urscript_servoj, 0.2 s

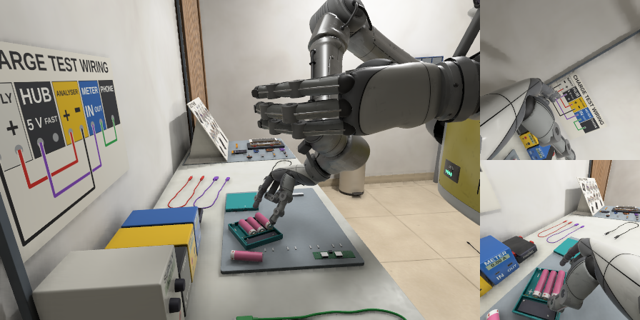R joints 131 17 -119 107 -102 69 11, 572 29 55, 54 30 -79, 47 -88 -1, 45, tips 12 8 134, 16 93 135, 7 46 77, -11 45 68. L joints 34 62 24 143 -129 88 -43, 510 268 346, 75 -66 2, -66 -74 16, 104, tips 9 10 133, 25 -112 135, 6 -113 135, -11 -113 131. Torso joints 599. Base. Camera 535 641 364, 14 -95 -28, -99 -13 -6
servoj([2.2873, 0.3020, -2.0827, 1.8666, -1.7859, 1.1970, 0.1931]) # right
rq_move(144) # right
set_thumb([0.012, 0.008, 0.134]) # right
set_index([0.016, 0.093, 0.135]) # right
set_middle([0.007, 0.046, 0.077]) # right
set_ring([-0.011, 0.045, 0.068]) # right
servoj([0.5969, 1.0774, 0.4223, 2.4990, -2.2543, 1.5387, -0.7441]) # left
rq_move(0) # left
set_thumb([0.009, 0.010, 0.133]) # left
set_index([0.025, -0.112, 0.135]) # left
set_middle([0.006, -0.113, 0.135]) # left
set_ring([-0.011, -0.113, 0.131]) # left
set_torso([0.599])
set_base([0.000, 0.000, 0.0000])

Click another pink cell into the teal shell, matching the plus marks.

servoj([2.2773, 0.3245, -2.0750, 1.8220, -1.7118, 1.1867, 0.0476]) # right
rq_move(164) # right
set_thumb([0.013, 0.014, 0.134]) # right
set_index([0.016, 0.084, 0.135]) # right
set_middle([0.007, 0.047, 0.080]) # right
set_ring([-0.011, 0.043, 0.071]) # right
servoj([0.5976, 1.0774, 0.4211, 2.4988, -2.2549, 1.5388, -0.7441]) # left
